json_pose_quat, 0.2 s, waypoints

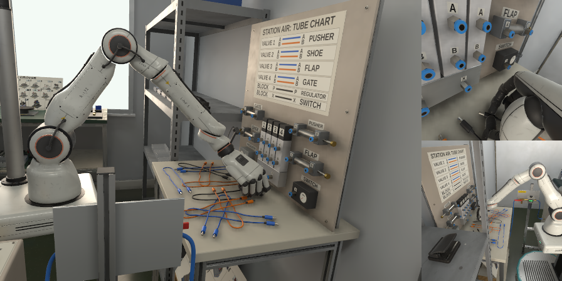R 721 -175 861, 36 11 -93, 32 -95 1, 0, tips 25 53 154, 28 78 157, 9 63 91, -14 59 81, -31 59 73. Base. Camera 74 -988 1311, 46 85 -24, 88 -46 8
{"arm": {"position": [0.721, -0.175, 0.861], "rotation": [0.025, -0.969, -0.159, -0.189], "gripper": 0.000, "thumb": [0.025, 0.053, 0.154], "index": [0.028, 0.078, 0.157], "middle": [0.009, 0.063, 0.091], "ring": [-0.014, 0.059, 0.081], "little": [-0.031, 0.059, 0.073]}, "base": [0.000, 0.000, 0.000]}

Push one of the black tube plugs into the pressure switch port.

{"arm": {"position": [0.713, -0.176, 0.877], "rotation": [0.027, -0.970, -0.149, -0.191], "thumb": [0.026, 0.061, 0.150], "index": [0.028, 0.070, 0.152], "middle": [0.009, 0.064, 0.089], "ring": [-0.014, 0.060, 0.080], "little": [-0.031, 0.059, 0.072]}}
